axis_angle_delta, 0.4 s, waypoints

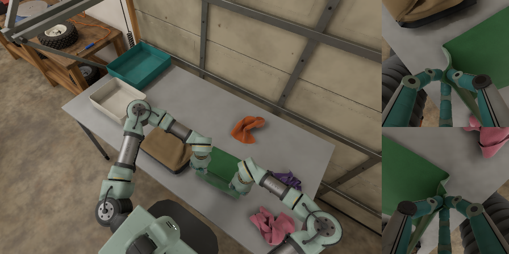R 443 -95 962, 1 0 -100, -100 -8 -1, 5, tips 0 -13 146, 7 2 148, -11 4 148. L 425 112 962, 0 0 -100, 100 8 0, 8, tips 0 12 147, 10 -7 147, -11 -5 146. Base. Camera 55 -109 1959, 45 33 -83, 59 -81 0

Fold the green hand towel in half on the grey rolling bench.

right position: 0.3 -0.1 -0.2; rotation: -0.55 0.82 -0.17 0.4; gripper: 0.0; thumb: 0.0 0.8 -0.4; index: -1.4 -0.6 -0.8; middle: 1.6 -0.7 -0.9
left position: 0.3 0.1 -0.2; rotation: 0.17 0.98 0.06 0.3; gripper: 0.0; thumb: 0.0 -1.0 -0.5; index: -1.3 0.9 -0.8; middle: 1.2 0.6 -0.7
base: 5.4 0.4 0.0
